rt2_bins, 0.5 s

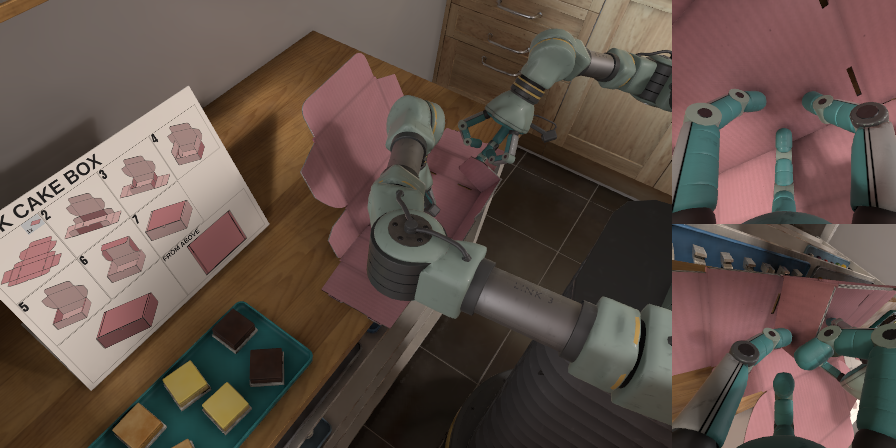R 480 -156 921, 16 57 -81, 10 81 58, 9, tips 0 0 147, 16 9 109, -16 9 108. L 541 26 878, 0 -1 -100, -2 100 -1, 40, tips 0 28 146, 24 -14 146, -24 -14 146. Base. Camera 246 633 1686, 37 -50 -78, -80 -61 1

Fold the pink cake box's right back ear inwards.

0 167 93 131 136 89 172 238 128 128 128 128 128 128 128 128 128 128 128 128 128 128 128 171 128 128 129 128 127 128 128 128 128 128 128 128
